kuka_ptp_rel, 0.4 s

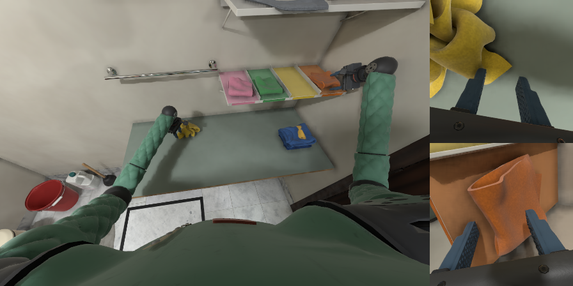R joints 13 43 25 100 48 -82 78, 747 -754 1158, 71 -2 -70, 70 0 71, 62. L joints 28 18 -32 86 29 -97 90, 802 147 811, 6 -3 -100, -87 50 -7, 40. Torso joints 854. Base. Head -9 54. Camera 136 -14 1602, 57 -9 -82, -15 -99 0

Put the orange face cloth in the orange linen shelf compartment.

R: PTP_REL {A1 -4.20, A2 -0.71, A3 4.61, A4 6.86, A5 1.37, A6 -2.89, A7 1.58}
R: GRIP(62.4)
L: PTP_REL {A1 -0.01, A2 0.05, A3 0.08, A4 -0.15, A5 0.11, A6 0.14, A7 -0.14}
SET_base({forward -0.1, left 0.0, turn_left -0.05})
